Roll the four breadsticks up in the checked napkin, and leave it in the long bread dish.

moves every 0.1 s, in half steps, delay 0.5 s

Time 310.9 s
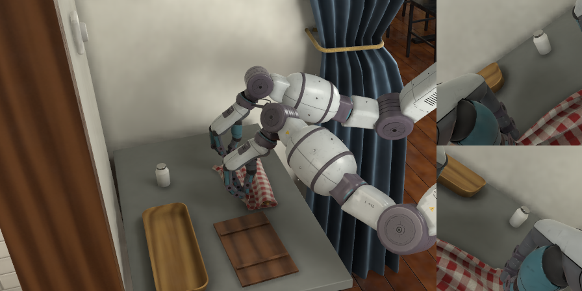C532 R485753645501600500402501481000t520556652i529567655m506562653e615736657 L494753597501600499598500520000t516450653i530439654m505436655e589730515

Rt503514494i499486494
Rt503513495i500487495m500497498
Rt504516494i500485494m501496498
Rt504519492i499483493m501495497
Rt503517493i498484493m501495498
Rt503516494i498485494m500496498
Ri499484494
Rt503515494i500485494
Rt503509497i500489496m501498499
Rt503507497i500490496
Rt502508497
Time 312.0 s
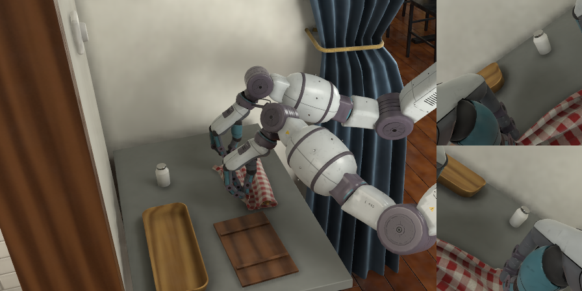C532 R485753645501600500402501481000t520556652i529566655m506562653e615736657 L494753597501600499598500520000t516450653i530439654m505436655e589730515

Rt502511496i499489496
Rt503518493i498484494m500495498
Rt503517493
Rt502512495i498487495m500497498
Rt502507498i499491496m500499499
hold
Rt503513496i499488495m500497499
Rt503512496
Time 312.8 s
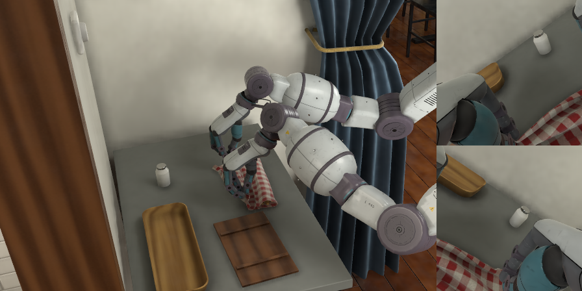C532 R485753645501600500402501481000t520556652i531566655m506562654e615736657 L494753597501600499598500520000t516450653i530439654m505436655e589730515

Rt503511496i499488496
Rt502505498i500491497m501499499
Rt502503499i500492498
Rm501500500
Rt502508497i499490496m500498499
Rt502505498i499492497m500499500
Ri499493497
Rt502508497i499491496m500498499
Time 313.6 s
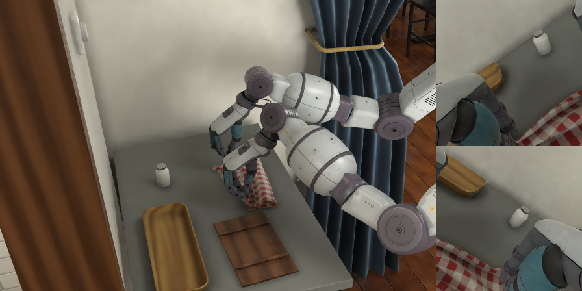C532 R485753645501600500402501481000t520556652i530566656m505562654e615736657 L494753597501600499598500520000t516450653i530439654m505436655e589730515

Rt502511496i499489495
Rt503513495i498488495m500497498
Rt503516493i498486494m501496497
Rt503517493i498485494m501495497
Rt504520492i499482493
Rt505524489i499479491m500493496
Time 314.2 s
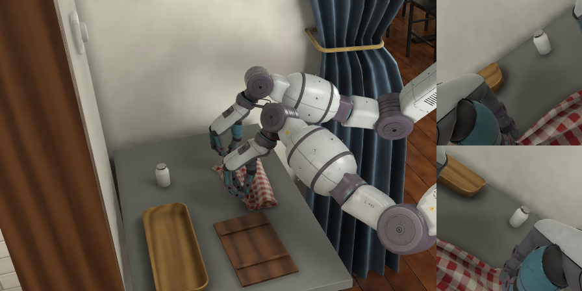C532 R485753645501600500402501481000t520555652i531566655m506562654e615736657 L494753597501600499598500520000t516450653i530439654m505436655e589730515

Rt504521491i499481492m500494497
Rt503516494i499485494m500496498
Rt504515494i499486494
Rt504514495i501486495
Rt503512496i499488495m501497499
hold
Rt502508497i498490496m501498499
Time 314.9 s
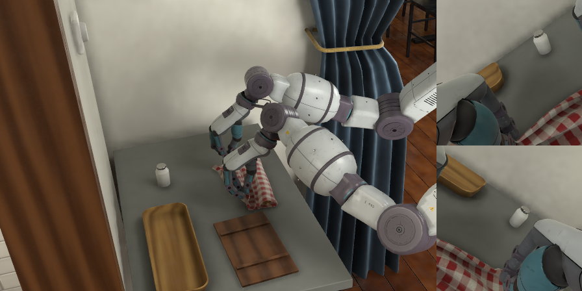C532 R485753645501600500402501481000t519556651i529566655m505562653e615736657 L494753597501600499598500520000t516450653i530439654m505436655e589730515

hold
Rt503509497
Rt503511496i500488495m500497498
Rt503513495i500487495
Rt503512495i499488495
Rt503514495i498487495m501496498
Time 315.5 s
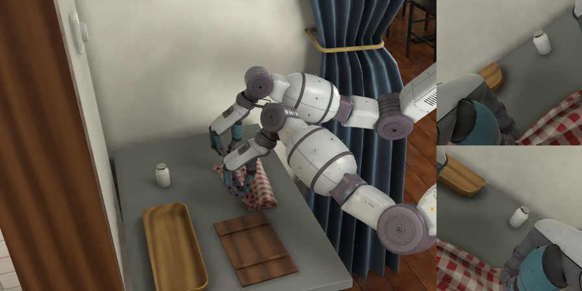C532 R485753645501600500402501481000t520555652i530566655m506563654e615736657 L494753597501600499598500520000t516450653i530439654m505436655e589730515

Rt503515494i498486494
Rt504517494i499484494m501495498
Rt503514494i499486494m500496498
Rt503513495i499486495
Rt503509497i499489496m500497499
Rt503512495i500487495m500496498
Rt503509497i500489496m500497499
Rt502507497i499491496m500498499
Rt503510497i498490496
Rt503510497
Rt503514495i499486495m501496498
Rt503508497i500490496m501498499
Rt503507498i500491497
hold
Rt502509497i499490496
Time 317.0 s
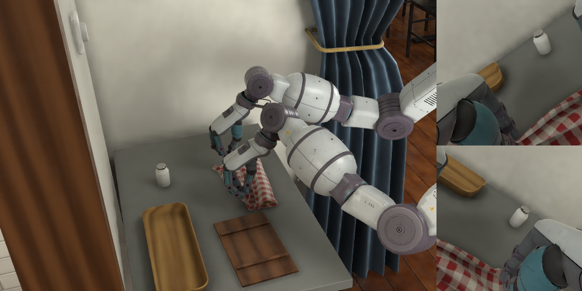C532 R485753645501600500402501481000t520556652i530566655m505562654e615736657 L494753597501600499598500520000t516450653i530439654m505436655e589730515

Rt502507498i499491497m500498499
Rt502506498i499492497
Ri499491497
Rt502505498i499493497m500499499
Ri499492497
Rt502506498
Rt503511496i499489496m501497499
Rt503512495i499488495m501496498
Rt503511496m500497498
Rt503512496m500496498
Rt503517493i498485494m500495497
Rt503516494i498486494m501495498
Rt503512495i498488495m501496498
hold
Ri499487495m500496498
Rt504517493i499484493m500495497
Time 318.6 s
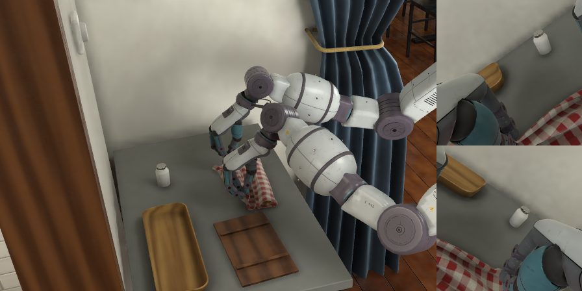C532 R485753645501600500402501481000t520556652i531566655m506563654e615736657 L494753597501600499598500520000t516450653i530439654m505436655e589730515

Rt504519492i499483493m500494497
Rt504518493i498484493
hold
Rt504516494i498485494m501495498
Rt504514495i500486495m501496498
Rt504512495i500488495m501497498
Rt503508497i500490496m500498499
Ri499490496
Rt504517493i499484493m500495497
